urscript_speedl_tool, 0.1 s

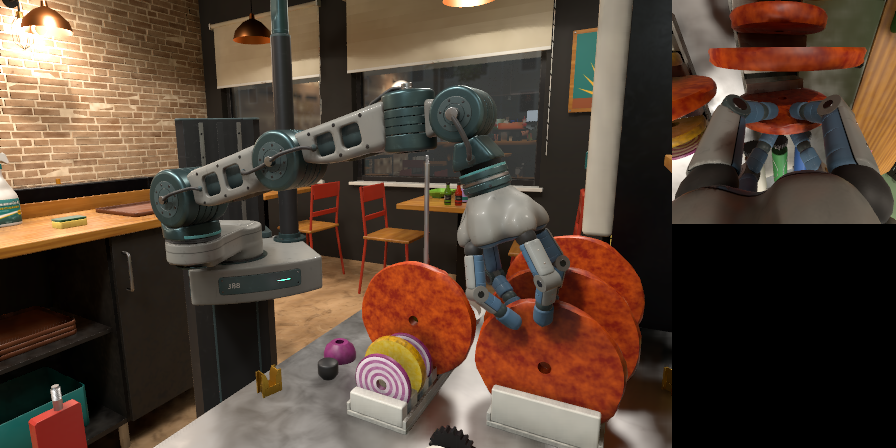R 239 219 536, 29 94 -19, 17 -25 -95, 28, tips 0 -24 156, 24 0 157, 0 24 157, -24 0 156. Base. Camera 382, 0 19 98, 100 3 0

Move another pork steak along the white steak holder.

speedl(in_tool([0.000, 0.000, 0.000, 0.00, 0.00, 0.00]), a=5)
rq_move(187)
set_thumb([0.000, -0.011, 0.005])
set_index([0.014, 0.000, 0.005])
set_middle([0.000, 0.011, 0.000])
set_ring([0.000, 0.000, 0.000])
set_base([0.000, 0.000, 0.00])
